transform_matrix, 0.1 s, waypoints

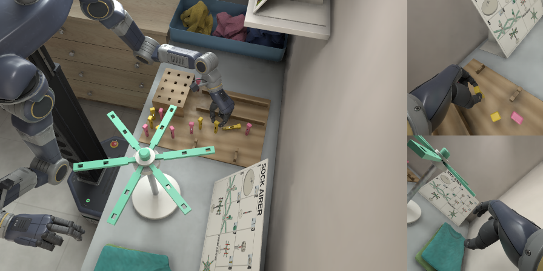R 255 -476 1049, 59 -2 -81, 79 21 57, 70, tips 15 4 125, 24 89 126, 6 89 125, -10 40 66, -21 39 60. L 539 90 882, -10 -25 -96, -92 38 0, 7, tips 15 -31 124, 16 -62 125, 6 -44 65, -10 -41 58, -21 -41 53. Base. Camera 623 -575 1893, -10 50 -86, 97 25 3
right matrix: -0.157 0.795 0.586 0.255 0.977 0.210 -0.023 -0.476 -0.141 0.569 -0.810 1.049; gripper: 0.070; thumb: 0.015 0.004 0.125; index: 0.024 0.089 0.126; middle: 0.006 0.089 0.125; ring: -0.010 0.040 0.066; little: -0.021 0.039 0.060
left matrix: -0.372 -0.923 -0.098 0.539 -0.890 0.385 -0.245 0.090 0.264 -0.004 -0.965 0.882; gripper: 0.007; thumb: 0.015 -0.031 0.124; index: 0.016 -0.062 0.125; middle: 0.006 -0.044 0.065; ring: -0.010 -0.041 0.058; little: -0.021 -0.041 0.053
base: 0.000 0.000 0.000

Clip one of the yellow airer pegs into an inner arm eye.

right matrix: -0.161 0.794 0.586 0.255 0.977 0.214 -0.021 -0.476 -0.142 0.569 -0.810 1.048; gripper: 0.071; thumb: 0.015 0.003 0.124; ring: -0.010 0.041 0.065; little: -0.022 0.040 0.059
left matrix: -0.373 -0.923 -0.098 0.537 -0.892 0.386 -0.237 0.090 0.257 -0.001 -0.967 0.894; gripper: 0.000; thumb: 0.016 -0.037 0.122; index: 0.016 -0.056 0.123; middle: 0.006 -0.045 0.065; ring: -0.010 -0.043 0.057
base: 0.001 0.000 0.000
